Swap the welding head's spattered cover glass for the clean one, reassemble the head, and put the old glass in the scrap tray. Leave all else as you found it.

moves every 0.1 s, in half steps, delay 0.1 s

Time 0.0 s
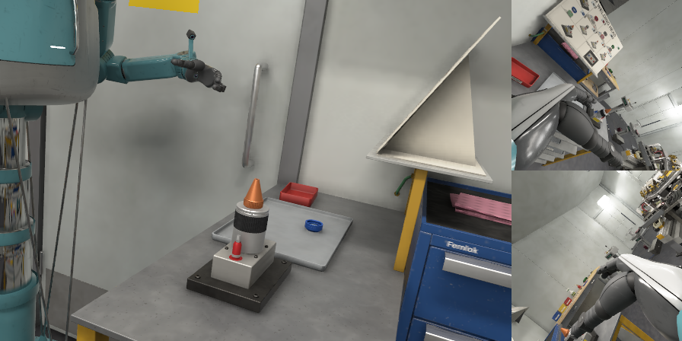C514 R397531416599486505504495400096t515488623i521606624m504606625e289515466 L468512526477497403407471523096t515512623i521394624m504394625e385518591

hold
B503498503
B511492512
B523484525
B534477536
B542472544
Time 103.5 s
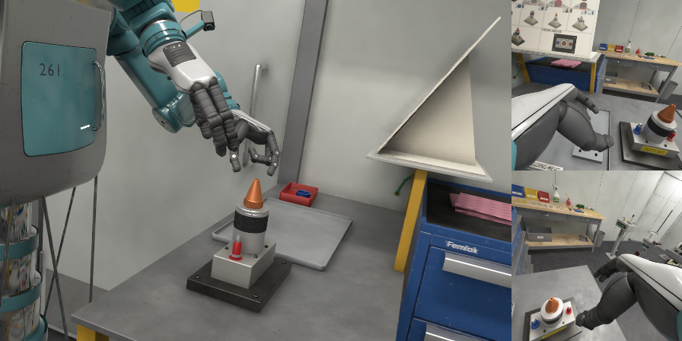C514 R491528404539591515537500407075t515501624i523592626m507592625e439468355 L508550459507569428401500489033t515486625i515421626m506457574e452541555

hold
hold
hold
hold
hold
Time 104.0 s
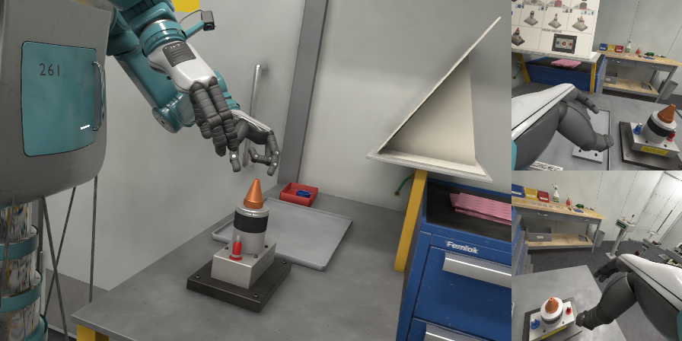C514 R491528404539591515537500407075t515501624i523592626m507592625e439468355 L508550459507569428401500489033t515486625i515421626m506457574e452541555

done
